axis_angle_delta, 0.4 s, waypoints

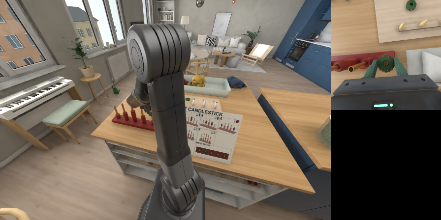R 446 259 155, 34 0 -94, -1 -100 0, 48. Base. Head 15 40. Camera -88 23 666, 74 19 -64, 25 -97 0

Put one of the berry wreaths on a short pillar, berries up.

position: 0.1 -0.1 -5.7; rotation: -0.99 0.12 -0.08 0.1; gripper: 4.1
base: 0.0 0.0 0.0
head: -0.2 0.0
